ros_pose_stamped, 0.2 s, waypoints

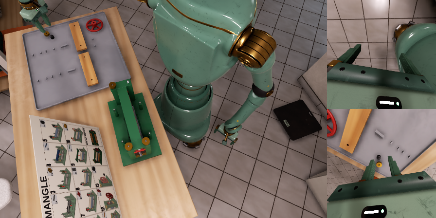R 387 -614 968, -1 2 -100, 94 34 0, 37. L 75 344 423, 1 1 -100, 0 -100 -1, 110. Base. Camera 645 316 1765, -32 -26 -91, -64 77 1
right_pose: {position: {x: 0.3873, y: -0.6139, z: 0.9685}, orientation: {x: -0.576, y: -0.817, z: -0.005, w: 0.009}}
right_gripper: {position: 0.0369}
left_pose: {position: {x: 0.0748, y: 0.3435, z: 0.4231}, orientation: {x: -1.000, y: 0.000, z: -0.005, w: 0.003}}
left_gripper: {position: 0.1100}
base: {forward: 0.0000, left: 0.0000, turn_left: 0.000}

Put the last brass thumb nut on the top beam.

right_pose: {position: {x: 0.3845, y: -0.6608, z: 0.9520}, orientation: {x: -0.495, y: -0.869, z: 0.001, w: 0.001}}
base: {forward: -0.0001, left: -0.0002, turn_left: 0.000}
